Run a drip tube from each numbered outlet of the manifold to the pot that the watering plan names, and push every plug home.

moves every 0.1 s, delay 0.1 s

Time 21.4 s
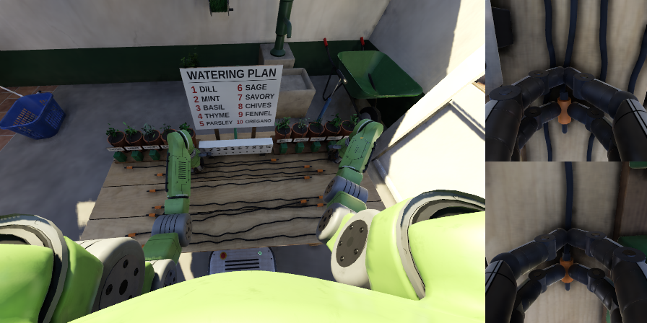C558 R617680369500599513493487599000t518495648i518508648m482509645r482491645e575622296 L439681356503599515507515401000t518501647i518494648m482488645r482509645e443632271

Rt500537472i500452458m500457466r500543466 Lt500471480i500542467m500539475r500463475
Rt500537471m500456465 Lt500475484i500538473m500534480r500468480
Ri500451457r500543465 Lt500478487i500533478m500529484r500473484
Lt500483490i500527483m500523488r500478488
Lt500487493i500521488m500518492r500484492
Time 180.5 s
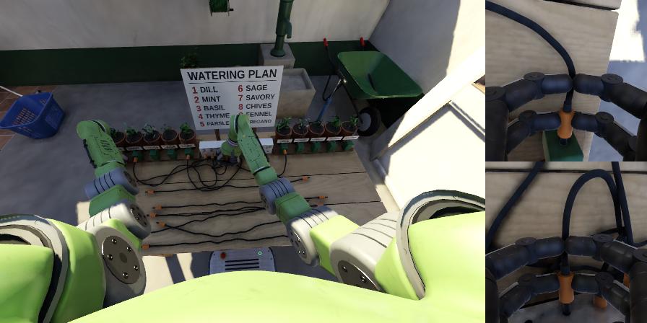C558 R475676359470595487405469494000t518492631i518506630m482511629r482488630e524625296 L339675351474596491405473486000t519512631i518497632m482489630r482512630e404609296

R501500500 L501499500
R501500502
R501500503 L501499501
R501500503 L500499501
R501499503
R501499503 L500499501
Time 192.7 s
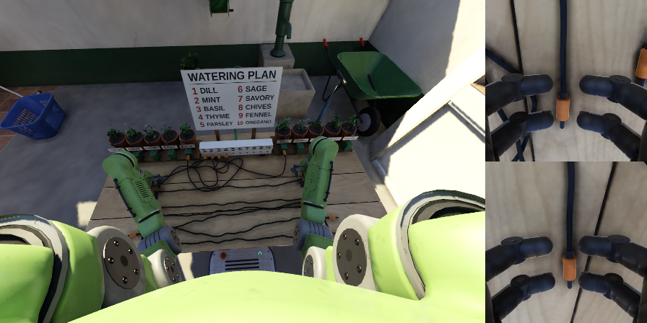C558 R568681339500600499475501597020t518482631i518518631m482519631r482482631e549639268 L392681322500600500505500400020t519518630i518482630m482482630r482518631e434639261

R499506500501500500500 L500507500
R498508500 L500509500500501501500
R498509500 L500509500
R498508500501501500500 L500508500
R499506500 L500506500
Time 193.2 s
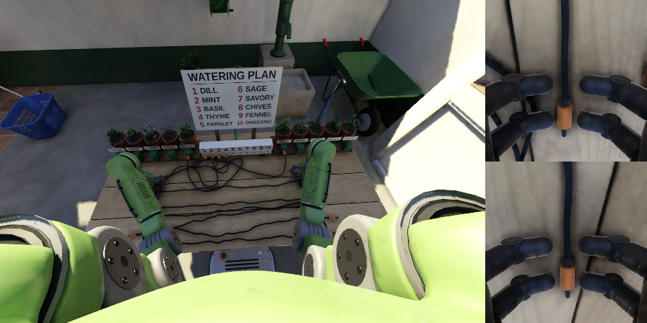C558 R568685340500600500475500597020t518482631i518518631m482519631r482482631e549640267 L392685323499600500504500400020t519518630i518482630m482482630r482518631e434640261

R500503500 L500504500
L501502499
R500500499
R500500499
hold
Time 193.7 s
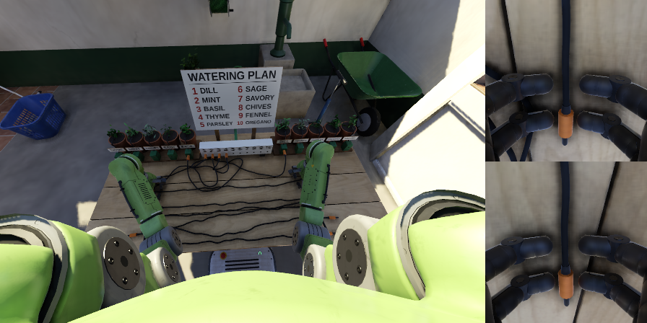C558 R567687340500600501476499597020t518482631i518518631m482519631r482482631e549640266 L392687323499600500504500400020t519518630i518482630m482482630r482518631e435640260

Rt500502500i500497500m500497500r500503500 Lt500498500i500502500m500503500r500497500
Rt500504500i500495500m500495500r500505500 Lt500496500i500505500m500505500r500495500
Rt500504500i500495500m500495500r500505500 Lr500495500
Rt500504500i500495500m500495500r500505500 Lt500496500i500505500m500505500r500495500
Rt500503500i500495500m500495500r500505500 Lt500497500i500505500m500505500r500495500
Rt500503500i500495500m500499500r500501500 Lt500497500i500505500m500500499r500500499
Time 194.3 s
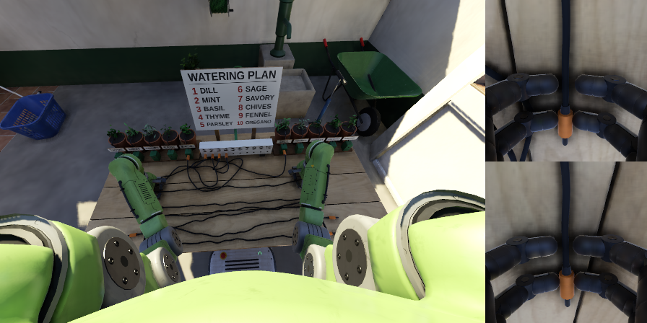C558 R567687340500600501476499597010t518486631i518513631m482514631r482486631e549640266 L392687323499600500504500400012t519514630i518486630m482486631r482513631e435640260

Rt500504500i500495500m500501500 Lt500497500i500505500m500499499r500500499
Rt500504500i500495500r500500499 Lt500496500i500505500
Rt500504499i500495499m500500499r500500499 Lt500496500i500505500
Rt500505499i500494499 Lt500496500i500505500
Rt500503499i500498499 Lt500495499i500506499
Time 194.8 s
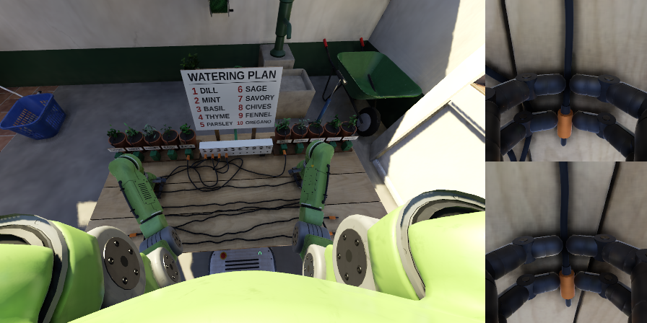C558 R567687340500600501476499597002t519490632i518508632m482514631r482486631e549640266 L392687323499600500504500400002t519509631i518492632m482485630r482513631e435640260

Rt500508494i500487492m500488494r500512494 Lt500496497i500507496m500505498r500494498
Rt500515487i500476481m500477485r500523484 Lt500488490i500519486m500517490r500482489
Rt500521482i500470472m500471477r500530476 Lt500481484i500528476m500527481r500473480
Ri500470474m500472479r500529478 Lt500479483i500530473m500528478r500472478
Li500529474m500528479
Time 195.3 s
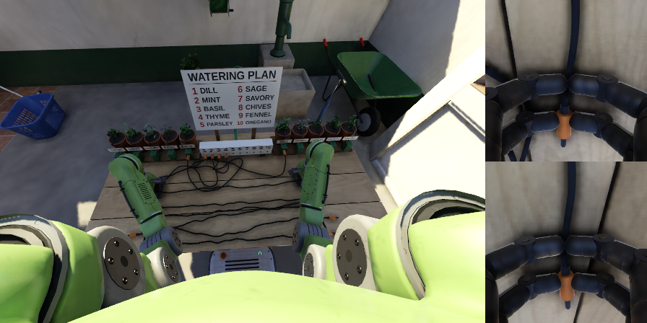C558 R567687340500600501476499597000t519492631i518507630m482511629r482488629e549640266 L392687323499600500504500400000t519508631i518493631m482487629r482510629e434640260

hold
hold
R500493499e501504504 L500494499e498504503
R501487500 L500487499
R500483500 L500482499
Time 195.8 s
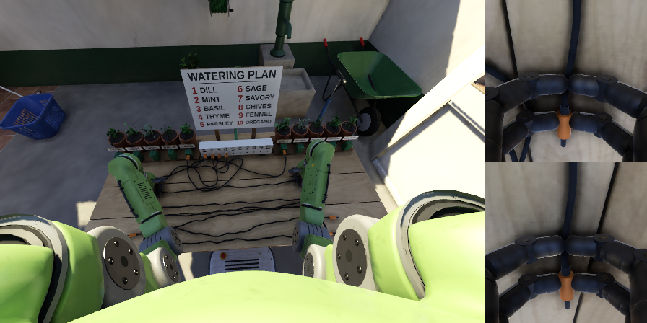C558 R567683340500600501476499597000t519492631i518507630m482511629r482488629e549640267 L392683323499600501504501400000t519508631i518493631m482487629r482510629e434640261

R500483500 L500481497
R500487498 L501486491m500528479
R501492497 L502490484500499501500
R501495495500499499500 L505493477500498502500
R501496494 L507493472500498503500
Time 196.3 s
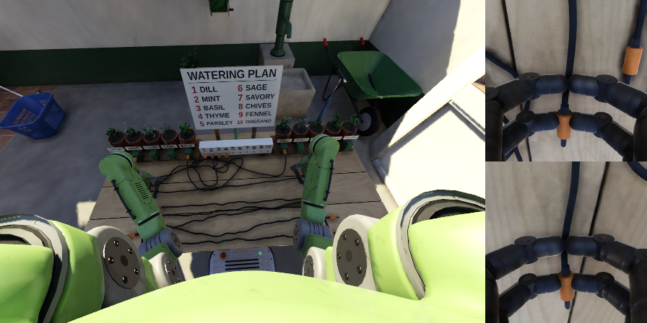C558 R568678339500600501476499597000t519492631i518507630m482511629r482488629e549638268 L393677319498600501505501400000t519508631i518493631m482487629r482510629e435638259

R501496494500499499500 L509495470499498504500
R501497493499500498500 L510496471499497504500
R500497493 L511497477499497503500
R500497494500499499500 L512497484499499503500
R501498495 L517497492499502502500
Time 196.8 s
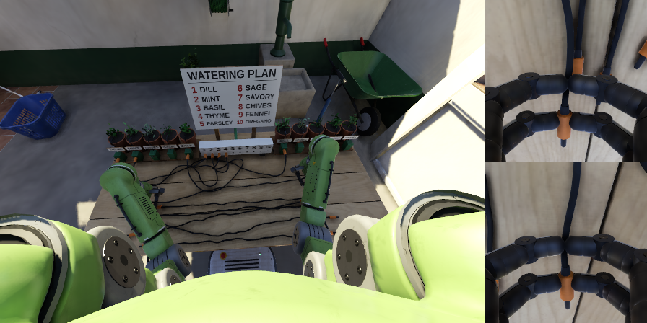C558 R568676336503600501474500597000t519492631i518507630m482511629r482488629e548638265 L398675305491600500509501400000t519508631i518493631m482487629r482510629e444640246

R501498497500498499500 L522497498499505502500
R502497499500497499500 L530498502499508502500e508494486
R505497500500496500500 L538498502498512502500
R509497500501494500500 L545498501498515502500
R513497500501491500500 L547498501499517502500
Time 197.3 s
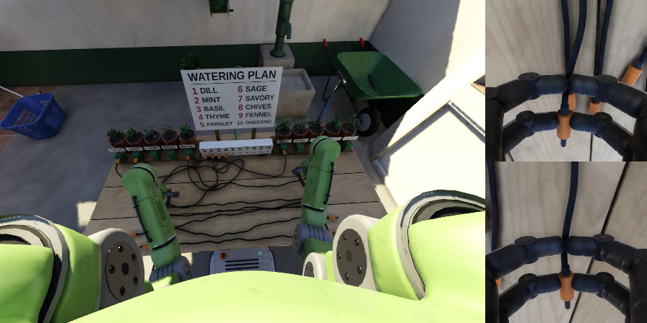C558 R570676336504600501468500595000t519492631i518507630m482511629r482488629e549638265 L414675306487599499492498400000t519508631i518493631m482487629r482510629e448639238

R516496501501489500500 L547497501500517502500
R517496502500487500500 L546497501499517502500
R518497502500486499500 L544498502499516502500e493493493
R519497502501485499500e505498505 L543498504499516501500
R520498503501485499500 L543499506498517500500e493491505
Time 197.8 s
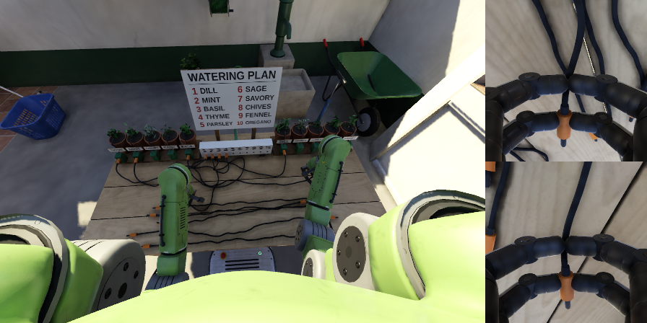C558 R578676337504600502450500586000t519492631i518507630m482511629r482488629e550637267 L435674307482598502466496406000t519508631i518494631m482487629r482510629e446638233

R519499503500485499500e507499507 L543501508497517500500
R517497504500485499500 L543500511497517501500e499490517
R514499503500485499500e506500506 L542500513497518501500
R512498504500485499500 L540498515497518500500e506490524
R509500504500486500500 L537500515496518500500
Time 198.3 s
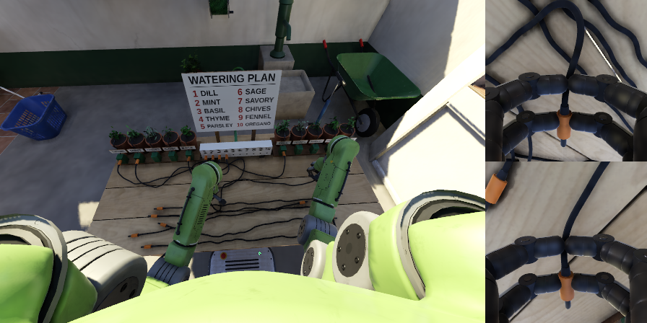C558 R586677339504600504428500570000t519492631i518507630m482511629r482488629e553637270 L457677312480598502439489421000t519508631i518494631m482487629r482510629e444636240

R509498506500485500500 L534499516496517500500
R508500507499484499500 L530501515496517501500
R508499509499484499500 L527499517496516501500
R508499510499484499500 L524499519496516501500
R508499510499484500500 L522499521496516500500
